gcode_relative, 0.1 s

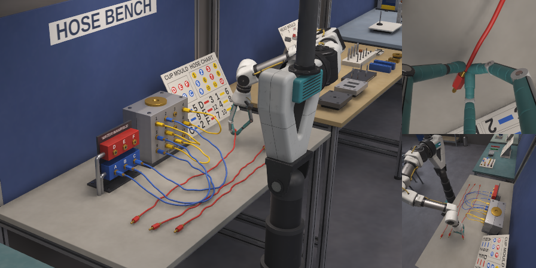R 555 -544 59, 20 -1 -98, 86 49 17, 0, tips 0 -12 198, 2 2 198, -4 4 196. Base. Camera -831 1565 1159, 54 -74 -40, -80 -60 0

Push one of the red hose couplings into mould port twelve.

G91 G1 X-6.0 Y6.3 Z1.7 A1.9 B-0.6 C3.6 S46.9
